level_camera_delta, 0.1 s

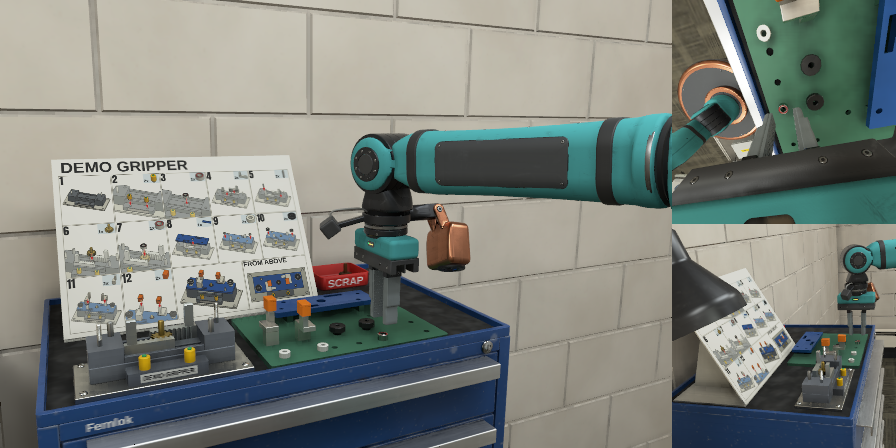R 74 281 820, 0 100 0, -43 0 90, 27. Camera 323, 0 18 98, 100 -1 0

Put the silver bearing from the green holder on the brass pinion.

R500507500500500500500
